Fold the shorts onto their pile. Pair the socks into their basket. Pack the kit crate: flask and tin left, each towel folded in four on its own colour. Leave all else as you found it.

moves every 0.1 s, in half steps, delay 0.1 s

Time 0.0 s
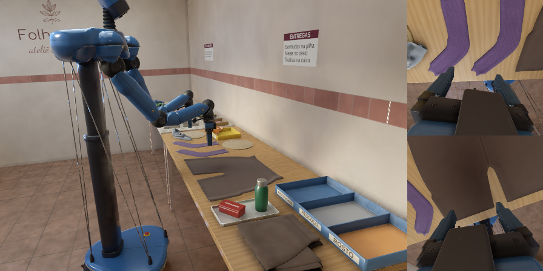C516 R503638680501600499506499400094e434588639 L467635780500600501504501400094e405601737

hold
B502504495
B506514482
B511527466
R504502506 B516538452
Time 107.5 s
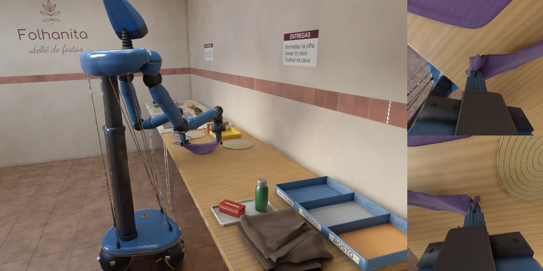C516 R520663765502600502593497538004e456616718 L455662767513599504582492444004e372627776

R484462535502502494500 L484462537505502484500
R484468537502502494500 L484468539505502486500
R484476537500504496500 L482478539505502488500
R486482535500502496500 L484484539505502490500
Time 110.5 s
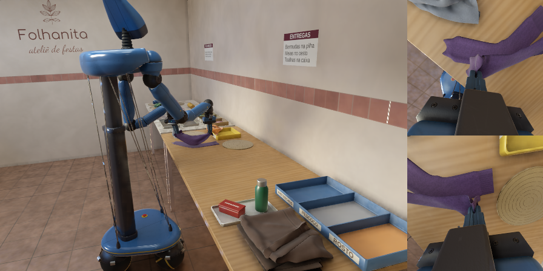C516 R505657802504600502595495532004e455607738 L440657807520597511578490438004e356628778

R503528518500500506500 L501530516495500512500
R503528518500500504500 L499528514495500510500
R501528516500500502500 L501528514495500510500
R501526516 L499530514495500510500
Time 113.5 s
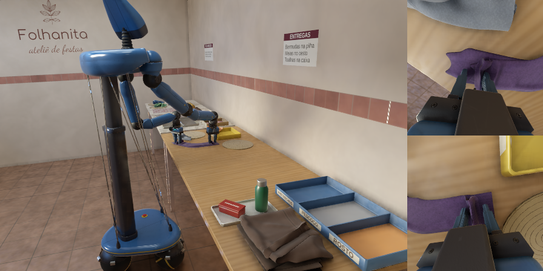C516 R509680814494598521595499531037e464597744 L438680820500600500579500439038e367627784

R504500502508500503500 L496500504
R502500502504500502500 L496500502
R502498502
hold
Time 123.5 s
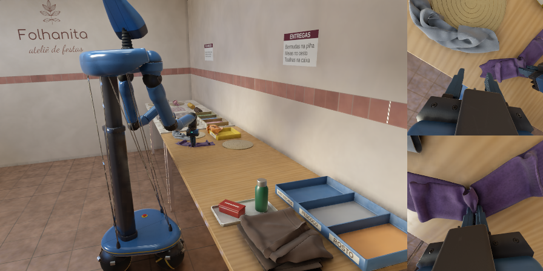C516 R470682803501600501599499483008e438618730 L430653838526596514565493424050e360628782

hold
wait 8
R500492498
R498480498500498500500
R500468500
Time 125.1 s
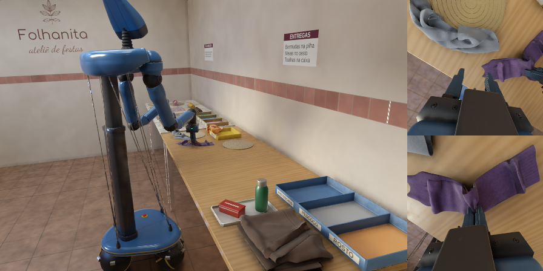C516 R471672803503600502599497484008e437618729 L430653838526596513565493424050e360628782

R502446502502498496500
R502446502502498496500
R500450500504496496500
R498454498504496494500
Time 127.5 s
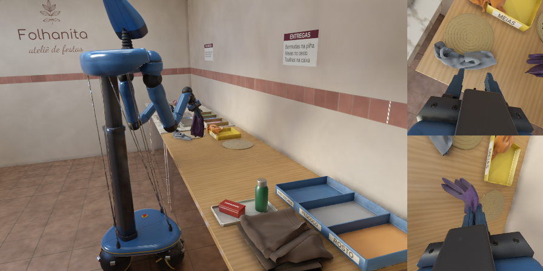C516 R485623802535588532570452553008e437619726 L432638849542587527552501415050e361628783

R500498500
hold
hold
hold
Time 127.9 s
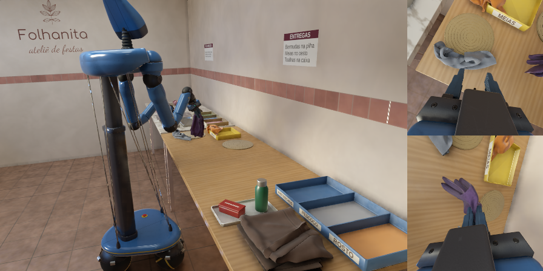C516 R485623802535588532570452553008e437619726 L432638849542587527552501415050e361628783

hold
hold
hold
hold
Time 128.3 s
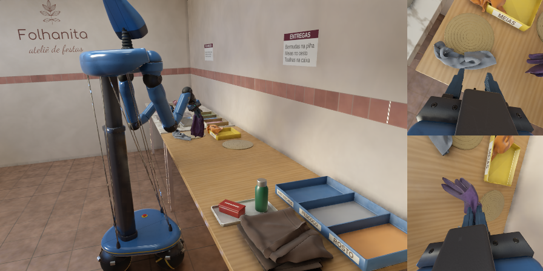C516 R485623802535588532570452553008e437619726 L432638849542587527553501415050e361628783

hold
hold
hold
hold
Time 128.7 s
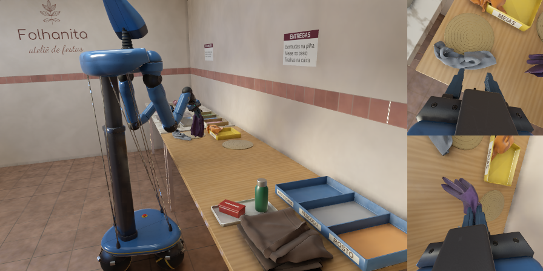C516 R485623802535588532570452553008e437619726 L432638849542587527553501415050e361628783

hold
R514500503500498498500
R528498504500494498500
R538498506500492498500
R544496509500492498500
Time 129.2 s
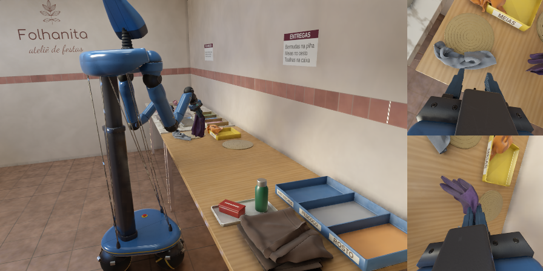C516 R489623802535588533569452555008e439619727 L432638849542587527553501415050e361628783

R552494509498492496500
R556494510498490496500
R561492514500490496500
R567490514500490496500
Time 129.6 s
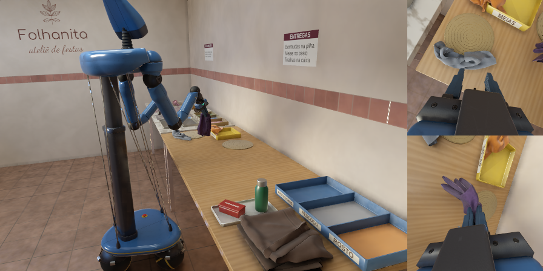C516 R501622805534587535564451560008e444616729 L432638849542587527553501415050e361628783

R571490515498488496500
R573490515498488494500
R573490515498488494500
R571492515498486496500
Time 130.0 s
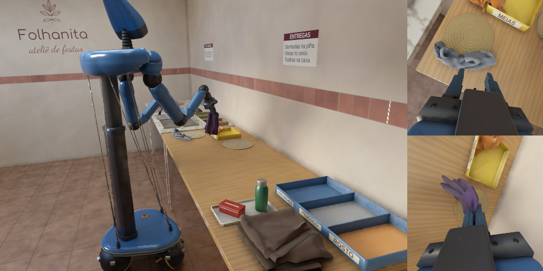C516 R517620808534587537557450565008e453610733 L432638849542587527553501415050e361628783

R569496514500486496500
R569498514500488494500
R569498514498488494500
R567496514498488496500
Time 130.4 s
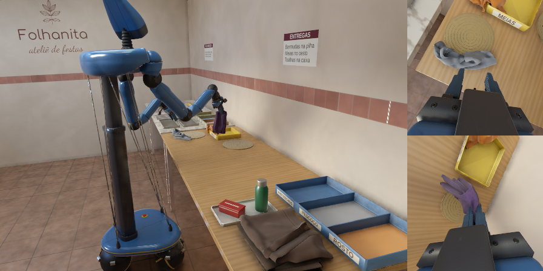C516 R533619811533586539549449571008e463603737 L432638849542587527553501415050e361628783

R563494516500490496500
R559492516500490496500
R553492513500490496500
R545492511500492496500
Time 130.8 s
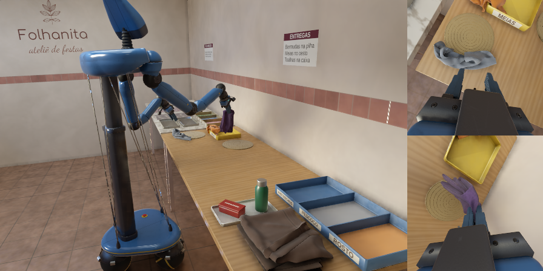C516 R547618815531586541542449575008e472594740 L432638849542587527553501415050e361628783

R538494508498494496500
R532496506498494496500
R518498503
hold
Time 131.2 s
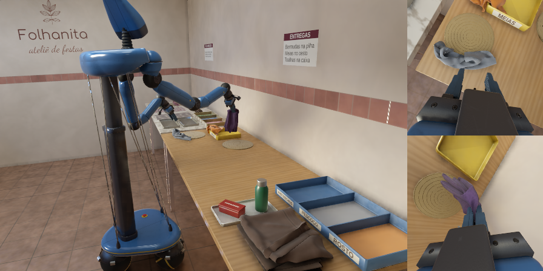C516 R555618816532585541537449577008e478586742 L432638849542587527553501415050e361628783

R498498500
hold
hold
hold
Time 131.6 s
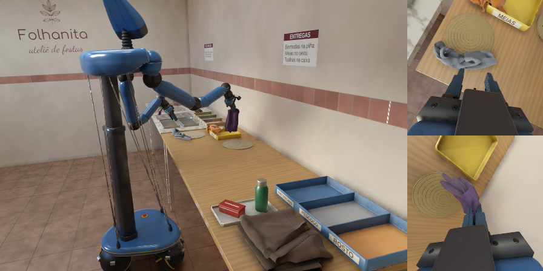C516 R555618817532585542537448577008e478586742 L432638849542587527553501415050e361628783

hold
B501501500
B503508499
B508519499
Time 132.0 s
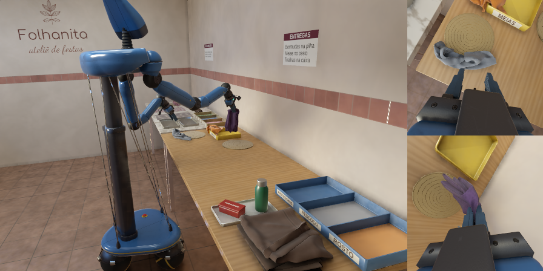C516 R555618817532585542537448577008e478586742 L432638849542587527553501415050e361628784

R498500506500500500500 B512530498
B516539497
B520547497
B523552497
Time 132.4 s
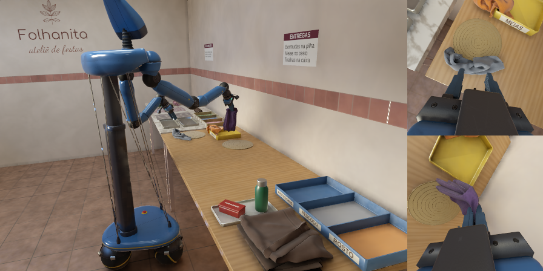C516 R552618830532585542538448577008e475586754 L429637864542587527552501415050e358628796

B524556496
B524558496
B524558496
B523556496
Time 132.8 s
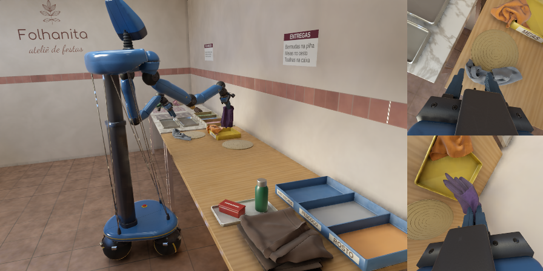C516 R547618855532585541539448576008e469586779 L424638890542587526551501414050e353628822

B522552496
B520545497
B516537497
B511528498
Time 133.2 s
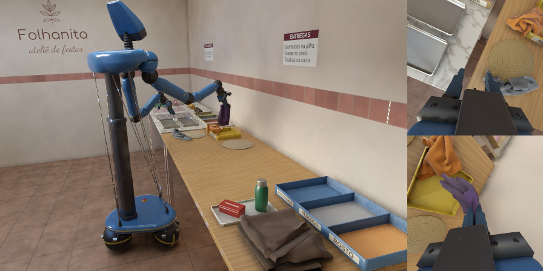C516 R543618878533585540539449576008e464586802 L421638914543587525550501413050e349628847

B507517499
B503507500
hold
hold
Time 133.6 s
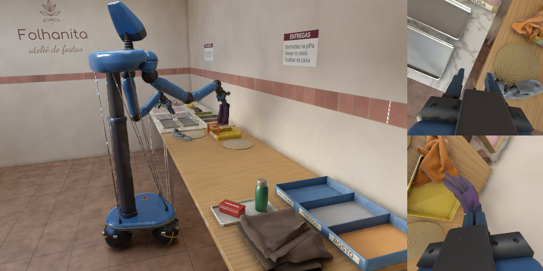C516 R542618883533585541540448576008e463586811 L420638920543587525550501413050e347628856

hold
hold
hold
hold
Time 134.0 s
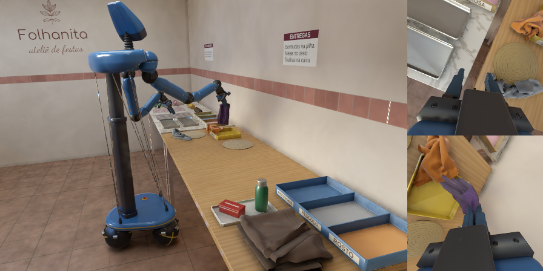C516 R542618883533585541540448576008e463586810 L420638919543587526550501413050e347628856

hold
hold
hold
hold
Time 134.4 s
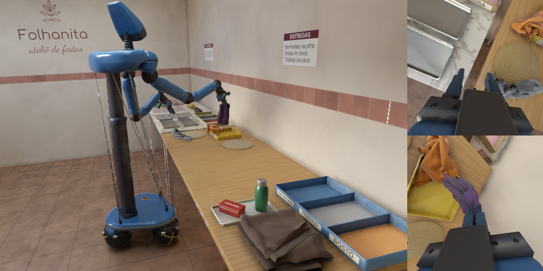C516 R542618883533585541540448576008e463586811 L420638919543587526550501413050e347628856

hold
hold
hold
hold
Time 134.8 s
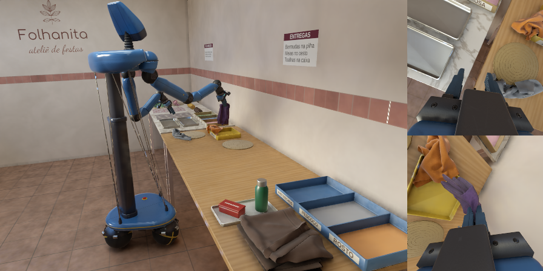C516 R542618883533585541540448576008e463586810 L420638919543587525550501413050e347628856

hold
hold
hold
hold
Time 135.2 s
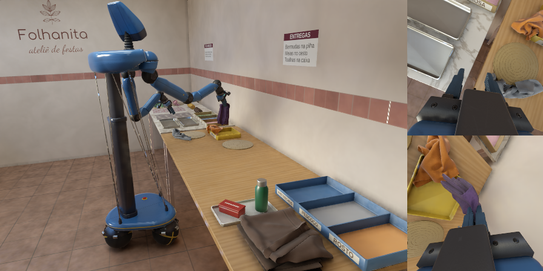C516 R542618883533585541540448576008e463586810 L420638919543587526550501413050e347628856

hold
hold
hold
hold
R508500503500498498500
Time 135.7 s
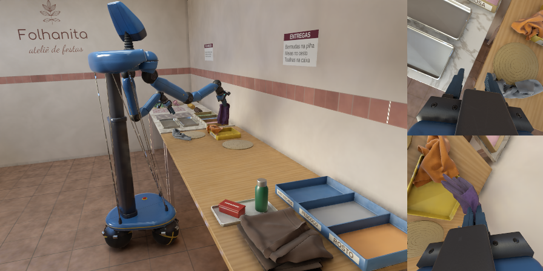C516 R542618883533585541540448576008e463586810 L420638919543587526550501413050e347628856

R516504507502498496500
R523506509502496494500
R525508510502496494500
R526512508504496494500
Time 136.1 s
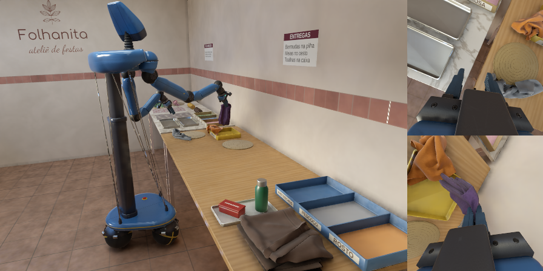C516 R546619885534584542537446576008e464584811 L420638919543587526550501413050e347628856

R524518504504496492500
R520518501504496492500
R512520503502496494500
R506526502504496496500
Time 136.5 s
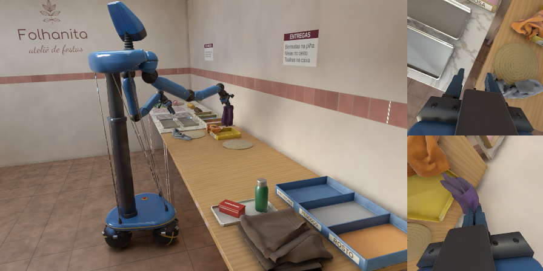C516 R551624886537581546532443576008e466581811 L420638919543587526550501413050e347628856

R502530500504498498500
R498540496504500500500
R498548496504498500500
R498552494504498498500
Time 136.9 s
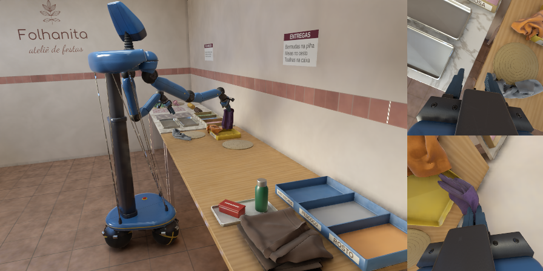C516 R551633885537579549530440574008e466583809 L420638919543587526550501413050e347628856

R496548494504500498500
R495540490504498500500
R493532484506498502500
R490532475506498502500
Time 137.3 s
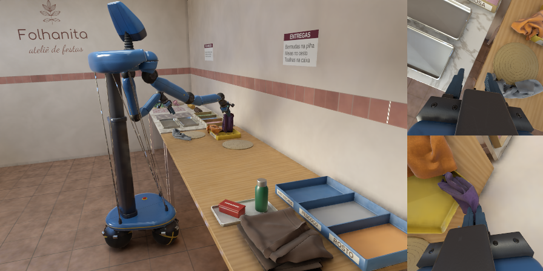C516 R550641884536578551530438573008e465586808 L420638919543587526550501413050e347628856

R488530471504498502500
R486530465504498502500
R487528459506498502500
R486526461
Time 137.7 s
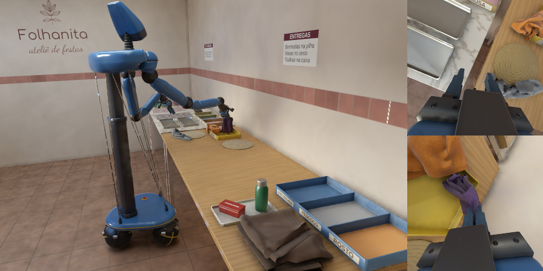C516 R548648877534577554531436571008e462594802 L420638919543587525550501413050e347628856

R486526465504498502500
R486532465
R484538469502498504500
R486540471500498504500
